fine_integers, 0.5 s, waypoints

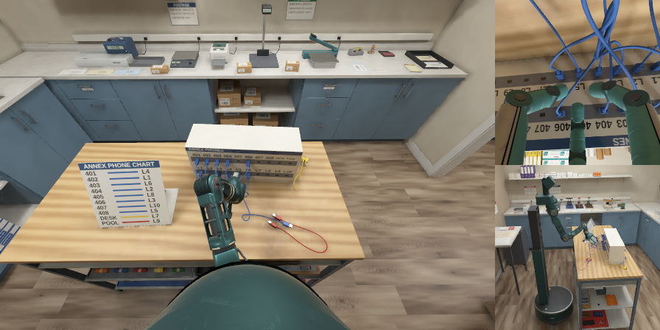R 564 48 142, 73 -6 -68, 45 79 42, 27, tips 0 -23 153, 22 13 152, -14 8 152. Base. Head 0 50. Camera 107 0 807, 64 0 -77, 0 -100 0
56374,4809,14228,7851,21931,2707,2651,0,-2326,15262,2225,1284,15236,-1361,785,15205,0,0,0,2,8723

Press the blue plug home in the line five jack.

63740,4510,7688,7952,21902,2670,2665,0,-2328,15258,2245,1308,15246,-1351,807,15200,1,0,-2,8,8723
